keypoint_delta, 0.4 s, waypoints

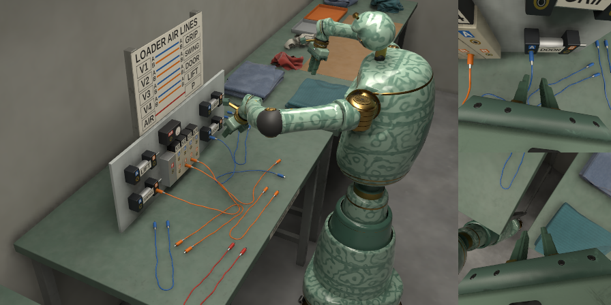R 396 1009 2135, -20 98 -7, -32 0 95, 26. L 6 1098 1730, -42 82 38, 66 -1 75, 23. Base. Camera 1234, 1 57 82, 100 -1 0

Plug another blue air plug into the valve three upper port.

R499500500501500500501500500 L506509458582504517549505554 B500500500
